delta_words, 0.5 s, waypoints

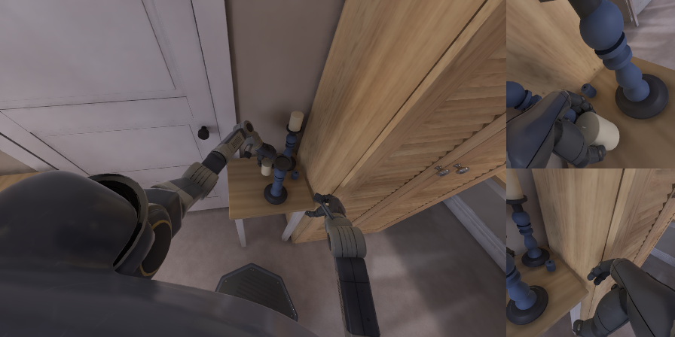R 231 583 256, -30 87 40, 80 0 61, 69, tips 15 5 124, 24 89 125, 6 89 125, -10 40 66, -22 39 59. L 71 678 521, 0 100 0, -99 0 10, 47, tips 15 -14 124, 24 -76 125, 6 -76 125, -10 -40 59, -21 -40 53. Base. Camera 1494, 0 80 59, 100 0 0

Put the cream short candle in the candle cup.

R right 0 open 1t501500500i500500500m500500500r500500500l500500500 L right 1 up 118 near 7 tipaway 0 close 15t501482497i499510498m500508498r500499497l500499498 B500500500
